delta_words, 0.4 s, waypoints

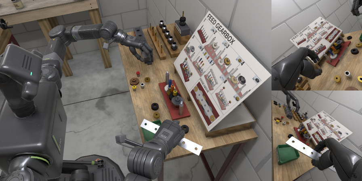R 54 644 354, 20 93 31, 52 -37 77, 26, tips 15 25 124, 24 66 126, 6 67 125, -10 43 56, -22 42 51. L -17 640 779, 43 89 -16, -84 46 30, 27, tips 15 -25 125, 24 -68 126, 7 -68 125, -10 -41 66, -21 -39 60. Base. Camera 782, -8 74 66, 99 10 0

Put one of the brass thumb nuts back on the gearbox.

R right 3 up 10 away 126 tipnear 7 cw 23 tipleft 10 close 15t502525492i499488497m500491497r500500500l500500500 L away 1 open 1t500499500i500500500m500500500r500501500l500500500 B500500500
